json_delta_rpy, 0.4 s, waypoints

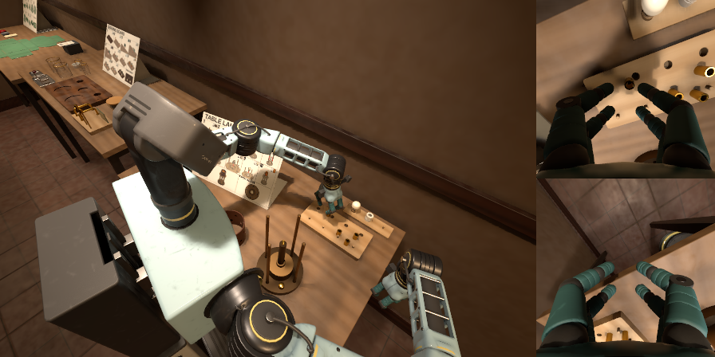R 481 -329 73, 0 0 -100, -96 29 0, 28, tips 18 -22 131, 19 22 131, -19 22 131, -19 -22 131. L 574 17 88, 13 -1 -99, -12 -99 0, 30, tips 19 23 131, 19 -23 131, -19 -23 131, -19 23 131. Base. Camera 22 -312 857, 42 55 -72, 81 -59 2

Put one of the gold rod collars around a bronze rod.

{"right": {"position": {"x": -0.2, "y": 0.3, "z": 0.0}, "rotation": {"roll": 0.0, "pitch": 0.1, "yaw": 0.0}, "index": {"index_x": 0.0, "index_y": 0.1, "index_z": -0.1}, "middle": {"middle_x": 0.0, "middle_y": -0.4, "middle_z": 0.4}, "ring": {"ring_x": 0.0, "ring_y": 0.6, "ring_z": -0.8}}, "left": {"position": {"x": 31.7, "y": -7.8, "z": -11.3}, "rotation": {"roll": -0.5, "pitch": -2.4, "yaw": 0.0}, "thumb": {"thumb_x": 0.0, "thumb_y": 0.1, "thumb_z": 0.0}, "index": {"index_x": 0.0, "index_y": -0.1, "index_z": -0.1}, "middle": {"middle_x": 0.0, "middle_y": 0.7, "middle_z": -0.1}, "ring": {"ring_x": 0.0, "ring_y": 0.1, "ring_z": -0.1}}}
